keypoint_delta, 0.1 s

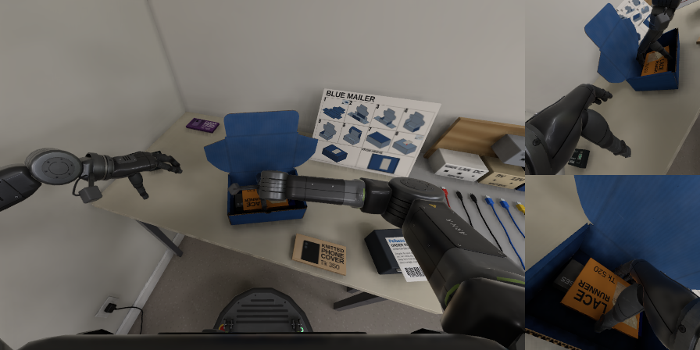R 1 560 376, 0 100 0, -11 0 99, 96, tips 14 -12 123, 20 101 126, 4 99 125, -13 100 121, -28 97 106. L -300 436 339, 15 98 15, -69 21 -70, 96, tips 15 13 123, 21 -104 125, 4 -106 125, -13 -106 121, -28 -105 102. Base. Head 0 49. Camera 1408, 0 77 64, 100 0 0

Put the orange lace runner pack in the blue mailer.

R500501500499500512502500486t500508502i500496501m500497500r500498500l500500500 L500500500500500500500500500t500500500i500498500l500500500 B500500500 E500500
